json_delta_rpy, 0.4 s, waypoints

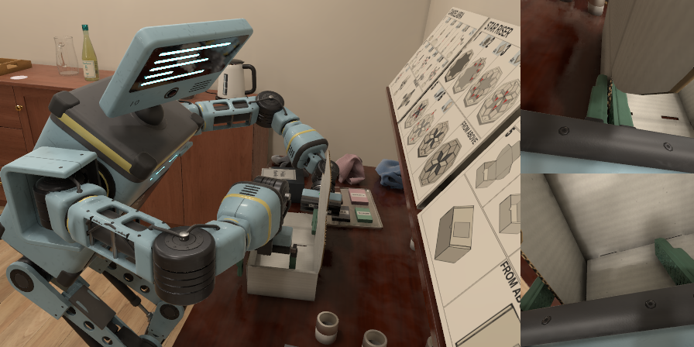R 472 -101 33, 1 -8 -100, 100 5 1, 110. L 574 82 58, 0 -93 -37, -100 -1 3, 3. Base. Camera 609 -874 669, -18 88 -43, 98 22 4

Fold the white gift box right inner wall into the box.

{"right": {"position": {"x": 1.1, "y": -5.2, "z": 1.5}, "rotation": {"roll": -1.0, "pitch": 0.5, "yaw": -1.8}}, "left": {"position": {"x": 0.1, "y": 5.0, "z": -2.0}, "rotation": {"roll": 0.0, "pitch": 0.2, "yaw": -0.8}, "grip": 0.00}, "base": {"forward": -0.2, "left": 0.0, "turn_left": 0.0}}
